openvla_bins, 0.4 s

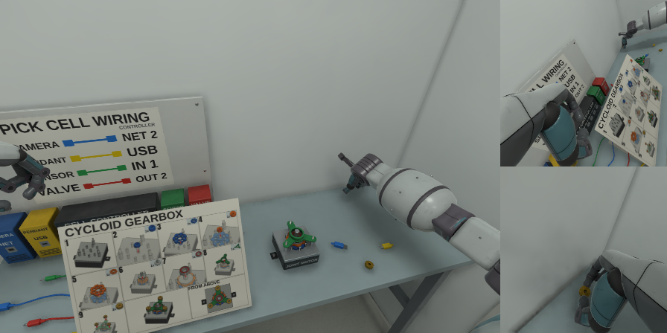R 428 95 1048, -20 63 76, 81 -33 49, 9, tips 24 36 133, 27 76 135, 8 54 83. L -449 72 478, 0 83 55, -41 51 -76, 8, tips 24 -38 133, 26 -79 136, 9 -54 93. Base. Camera 1553, 0 -83 -56

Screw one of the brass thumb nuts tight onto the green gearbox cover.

83 135 79 127 50 76 0 128 128 128 128 128 128 128 129 126 128 128 128 128 128 128 18 128 128 128 128 128 128 128 128 128 128 128 128
